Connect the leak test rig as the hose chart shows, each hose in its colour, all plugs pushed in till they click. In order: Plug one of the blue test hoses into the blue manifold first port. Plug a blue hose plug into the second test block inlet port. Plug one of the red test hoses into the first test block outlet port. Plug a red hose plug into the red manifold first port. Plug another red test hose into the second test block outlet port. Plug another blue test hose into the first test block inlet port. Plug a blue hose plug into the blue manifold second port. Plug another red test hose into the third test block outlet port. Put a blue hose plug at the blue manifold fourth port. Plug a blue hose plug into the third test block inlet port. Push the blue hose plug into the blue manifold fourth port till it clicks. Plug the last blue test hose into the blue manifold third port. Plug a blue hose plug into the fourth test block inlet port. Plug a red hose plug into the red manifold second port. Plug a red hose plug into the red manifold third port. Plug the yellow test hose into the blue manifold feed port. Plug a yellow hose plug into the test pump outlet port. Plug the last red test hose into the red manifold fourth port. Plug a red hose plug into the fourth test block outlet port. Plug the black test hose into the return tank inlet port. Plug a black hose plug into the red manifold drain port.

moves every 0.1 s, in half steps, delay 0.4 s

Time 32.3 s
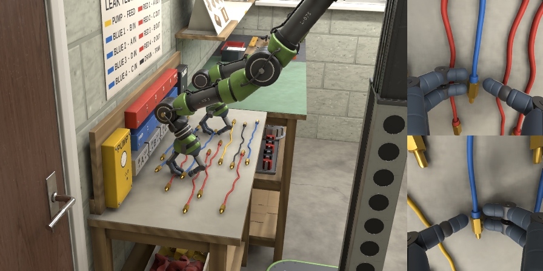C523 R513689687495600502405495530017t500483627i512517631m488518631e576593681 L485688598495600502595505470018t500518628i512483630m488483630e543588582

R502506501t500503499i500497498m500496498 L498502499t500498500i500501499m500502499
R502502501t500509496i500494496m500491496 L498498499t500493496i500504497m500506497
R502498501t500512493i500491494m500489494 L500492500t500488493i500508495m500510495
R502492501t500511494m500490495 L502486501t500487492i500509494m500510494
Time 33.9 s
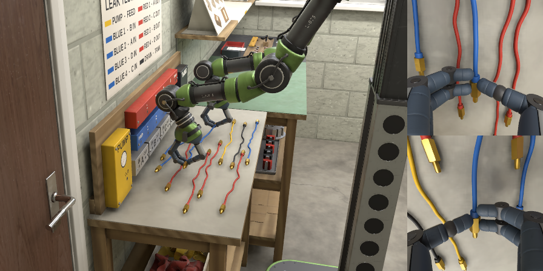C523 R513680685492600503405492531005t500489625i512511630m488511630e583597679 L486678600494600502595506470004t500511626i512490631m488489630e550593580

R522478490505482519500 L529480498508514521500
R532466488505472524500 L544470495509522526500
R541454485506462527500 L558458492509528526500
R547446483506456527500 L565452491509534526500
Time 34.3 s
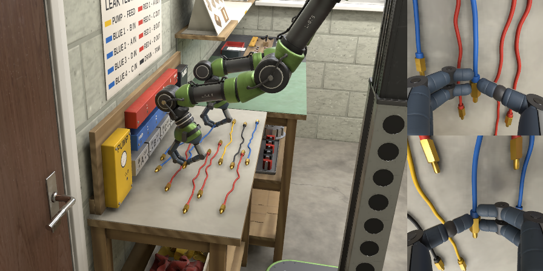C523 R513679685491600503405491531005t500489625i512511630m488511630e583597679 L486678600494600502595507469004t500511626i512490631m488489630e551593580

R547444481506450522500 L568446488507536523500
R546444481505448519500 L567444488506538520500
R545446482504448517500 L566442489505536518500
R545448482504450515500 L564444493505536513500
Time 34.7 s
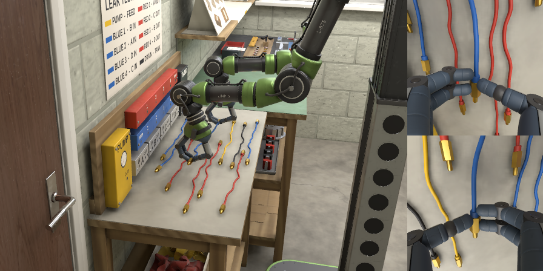C523 R517674683478597503404478516005t500489625i512510630m488511630e597601677 L491674600481598508589521460004t500511626i512490631m488489630e567600576

R542454483503454512500 L560450498504532511500
R538460484503460508500 L552456501503528508500
R529470489502470505500 L541466501504520506500
R521478492501480503500 L530476500503514503500
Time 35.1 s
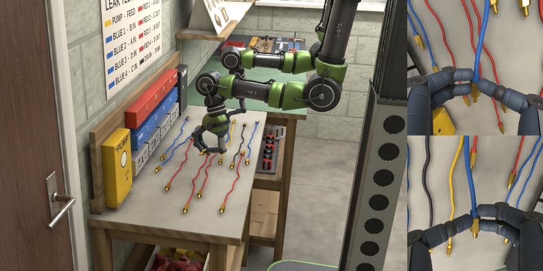C523 R524665680465594497407465487005t500489625i512510630m488511630e613603675 L503664598471594517575533443004t500511626i512490631m488489630e587603569

L517486501
R505494498
hold
hold
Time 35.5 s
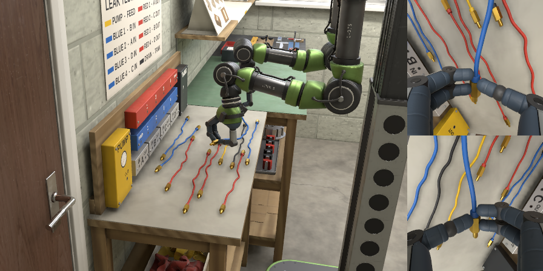C523 R530657677462592489416460464005t500489625i512510630m488511630e623603675 L512656598470592525562539432004t500511626i512490631m488489630e598603565

B500501500
B500506500
B500515500
B500527500
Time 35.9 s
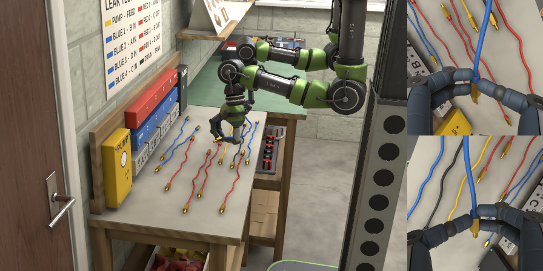C523 R532656677462592488417460460005t500489625i512510630m488511630e624602675 L514655598470592526560540430004t500511626i512490631m488489630e600602564

B500538501
B500546501
R500498491502500501500 B500553501
L502500496 B500559501
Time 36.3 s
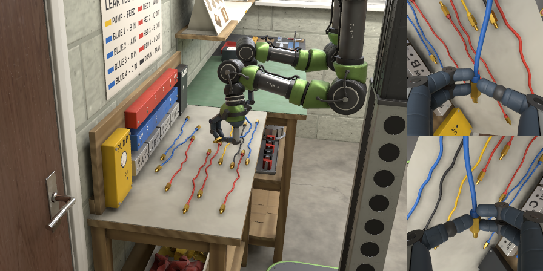C523 R531656675462591487417460460005t500489625i512510630m488511630e624602672 L513655596470592526560539430004t500511626i512490631m488489630e599602561

B500562501
B500562501
R503498499 B500561501
B500558501
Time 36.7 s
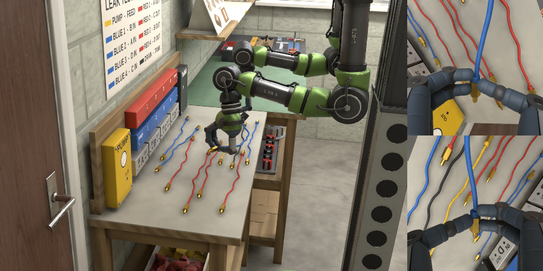C523 R526656655462592487418460460005t500489625i512510630m488511630e619603654 L509655576470592526560539430004t500511626i512490631m488489630e595602543

B500553501
B500546501
B500537501
B500527500
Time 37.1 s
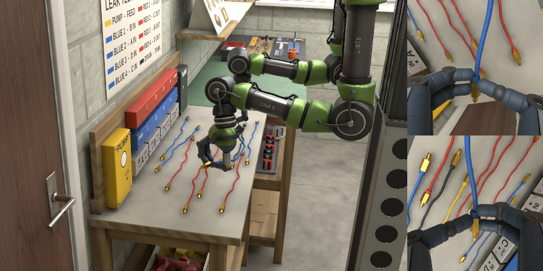C523 R520656629461591488418460460005t500489625i512510630m488511630e613602628 L503655550470592526560540431004t500511626i512490631m488489630e589602517

B500516500
hold
hold
hold
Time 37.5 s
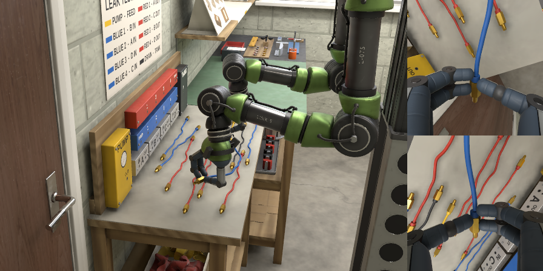C523 R515656608462592488418460459005t500489625i512510630m488511630e609602608 L498655529470592526560540431004t500511626i512490631m488489630e585602497

hold
hold
hold
R496498498500498500500 L498500506502504501500
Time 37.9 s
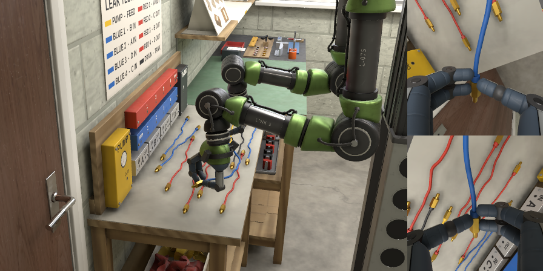C523 R515656605462591488418460459005t500489625i512510630m488511630e608602604 L498655526470592526560540431004t500511626i512490631m488489630e584602493

R489496506500494500500 L494500519503510503500
R472492514501486498500 L486498546507520505500
R455488522502478496500 L481498568508530508500
R440480528502470496500 L476500594511540509500
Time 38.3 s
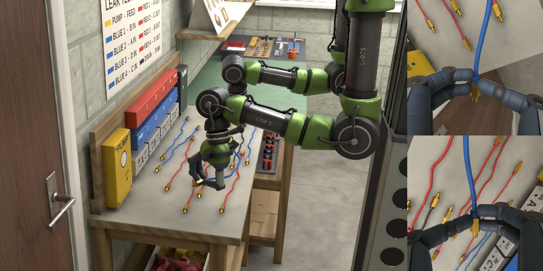C523 R515656605462591487418460459005t500489625i512510630m488511630e608602604 L498655526470592526560540431004t500511626i512490631m488489630e584602493

R429476532502464494500 L475504613515550511500
R425472533504460495500 L470506624518554510500
R425476533504460495500t500509496i500491495m500490495 L467506630520556509500
R423486532504460495500 L462504632521556507500
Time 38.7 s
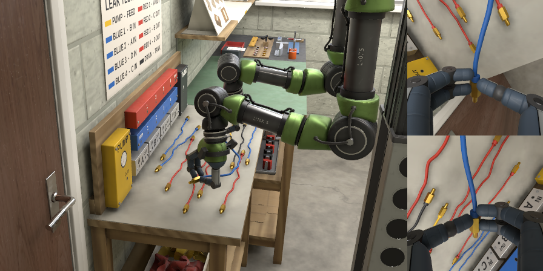C523 R511655607463592485421461454005t500489625i512510630m488511630e603603604 L495655532470590532552543426004t500511626i512490631m488489630e581603494

R420500533504460495500 L460504631522558505500
R418520532504456495500 L460504627523556503500
R421540531506454496500 L462506621521554502500
R431562529506452496500 L465506609519548502500
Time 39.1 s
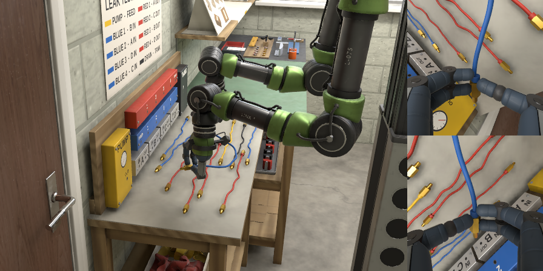C523 R498651612470593479432464436005t500489626i512510630m488511630e588602605 L490656553478585548525552419004t500511626i512490631m488489630e573603498

R439580524508448497500 L467504597517544501500
R448594519508448497500 L475502578513536499500
R452598514507450499500 L480500561512528498500
R456582511506460501500 L490498539507518499500
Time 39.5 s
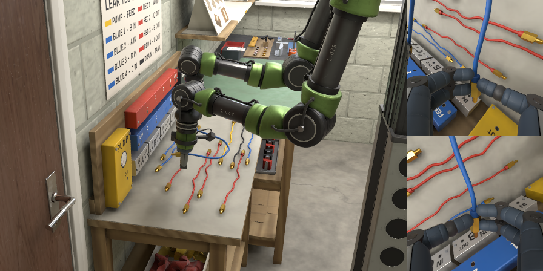C523 R484654617480594474450467420004t500489626i512510630m488511630e572599607 L483657576495578563497563422004t500511626i512490631m488489630e559601507

R461560509506472501500 L494498524504510500500
R472532505504484502500 L498498510
R482512501 L500498504
R491502500
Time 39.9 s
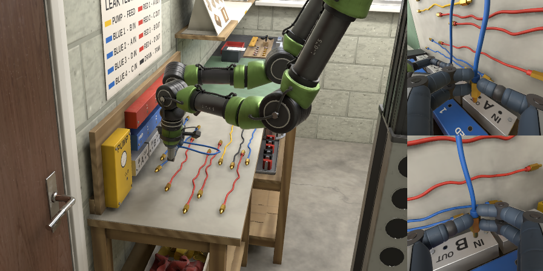C523 R474669621491596473476472407004t500489626i512510630m488511630e559594609 L478658591510572569480569431004t500511626i512490631m488489630e547596516

L503498499500500500500
R500498500502500501500
hold
hold
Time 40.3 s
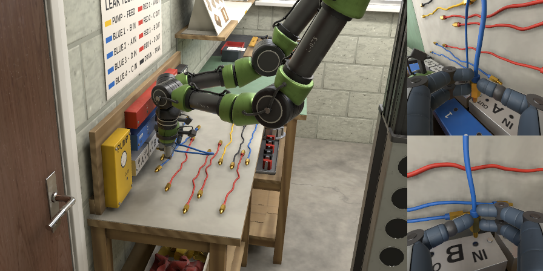C523 R468677623495596474488473404004t500489626i512510630m488511630e550589610 L477658595514571569477570433004t500511626i512490631m488489630e544595518

hold
R494496498501504503500
R487496499501506503500
R485496500
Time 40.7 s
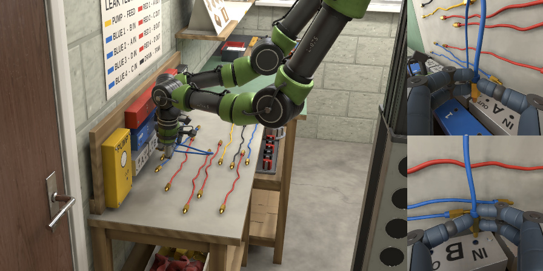C523 R467677623494597474489474404004t500489626i512510630m488511630e549588610 L477658595514571569477570433004t500511626i512490631m488489630e544595518

R485498500
R485498500500502504500
R486498498500502509500
R487496499t500509495i500490494m500489494
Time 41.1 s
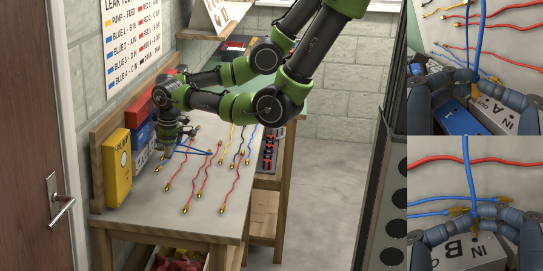C523 R465677623493597475487474404004t500489626i512510630m488511630e548588610 L477658595514571569477570433004t500511626i512490631m488489630e544595518

R489494500501502507500
R489494500
R489496500
hold
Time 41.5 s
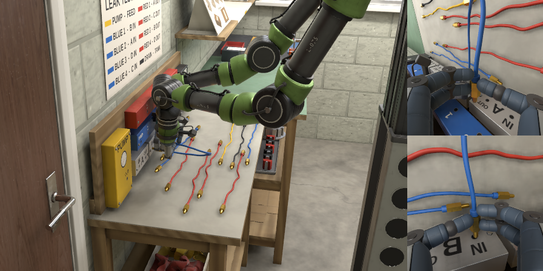C523 R464678623490596475486474404004t500489626i512510630m488511630e546586610 L477658595514571569477570433004t500511626i512490631m488489630e544595518

hold
hold
R500494496
R507494494
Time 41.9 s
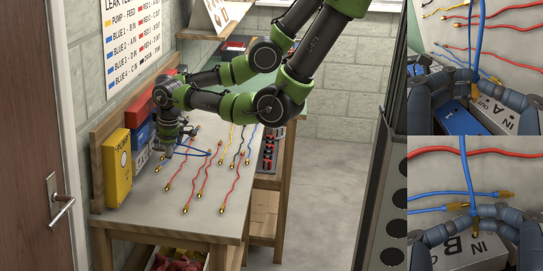C523 R463678623489596476486474404004t500489626i512510630m488511631e547586610 L477658595514571569477570433004t500511626i512490631m488489630e544595519

R514494489
R520496489
R519498491
hold
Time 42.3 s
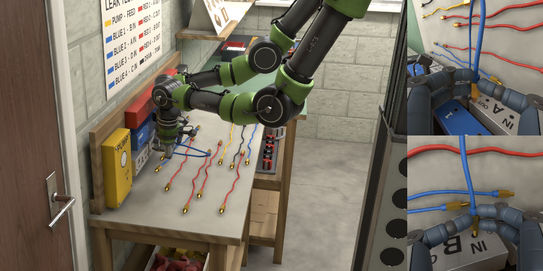C523 R463678623488596476486474404004t500489627i512510630m488511631e547587610 L477658595514571569477570433004t500511626i512490631m488489630e544595519

hold
hold
hold
hold
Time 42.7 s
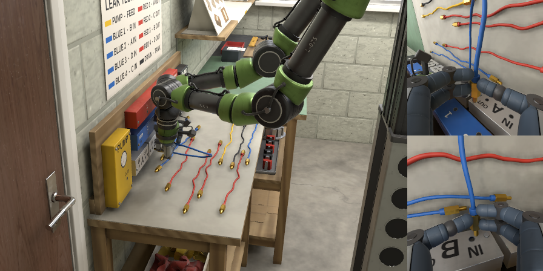C523 R465677622488596476486474404004t500489627i512510630m488511631e551589609 L477658594514571569477570433004t500511626i512490631m488489630e544595518

R496498509499504493500
R491496516498508488500
R486494518
R486496511
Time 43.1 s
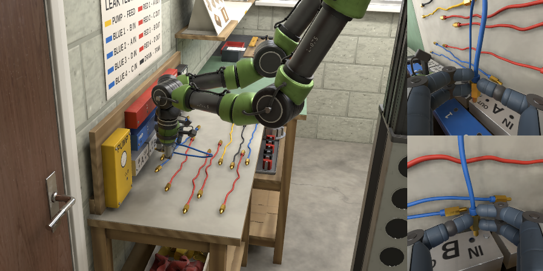C523 R466677622488596476486474404004t500489626i512510630m488511631e551589609 L477658595514571569477570433004t500511626i512490631m488489630e544595518

R486496507500502504500
R486496503502504510500
hold
R486496503501502507500
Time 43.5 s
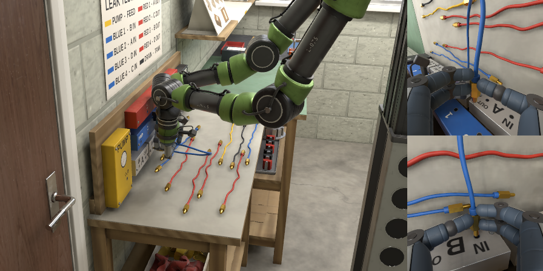C523 R464677624492597475482474405004t500489626i512510630m488511631e545586611 L477658595514571569477570433004t500511626i512490631m488489630e544595518

hold
hold
hold
hold
